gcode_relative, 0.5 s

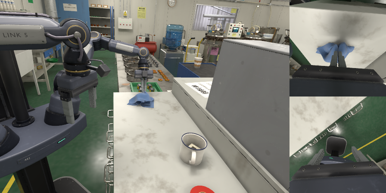R 400 39 188, 0 -1 -100, 26 -96 1, 91. L 280 546 58, 30 -31 -90, 72 69 0, 3. Camera 790 -213 456, -50 75 -43, 82 57 6

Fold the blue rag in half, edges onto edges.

T2 G91 G1 X-3.3 Y5.5 Z-18.0 A-0.6 B-0.5 C0.0 S4.2
